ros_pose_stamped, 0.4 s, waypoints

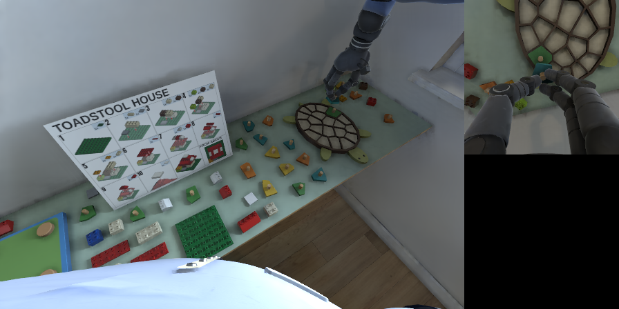R 864 -236 96, 0 0 -100, -35 94 0, 0, tips 0 -11 177, 15 14 179, -15 6 176. Base. Camera 127 11 613, 56 13 -82, 22 -97 0
pose: {position: {x: 0.8640, y: -0.2363, z: 0.0956}, orientation: {x: 0.178, y: -0.984, z: 0.000, w: 0.000}}
gripper: {position: 0.0000}
thumb: {thumb_x: 0.0000, thumb_y: -0.0115, thumb_z: 0.1770}
index: {index_x: 0.0152, index_y: 0.0144, index_z: 0.1787}
middle: {middle_x: -0.0152, middle_y: 0.0057, middle_z: 0.1761}
base: {forward: 0.0000, left: 0.0000, turn_left: 0.000}

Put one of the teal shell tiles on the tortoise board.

pose: {position: {x: 0.8630, y: -0.2161, z: 0.0831}, orientation: {x: 0.038, y: -0.999, z: 0.000, w: 0.001}}
thumb: {thumb_x: 0.0000, thumb_y: -0.0050, thumb_z: 0.1746}
index: {index_x: 0.0152, index_y: 0.0029, index_z: 0.1741}
middle: {middle_x: -0.0152, middle_y: 0.0063, middle_z: 0.1762}
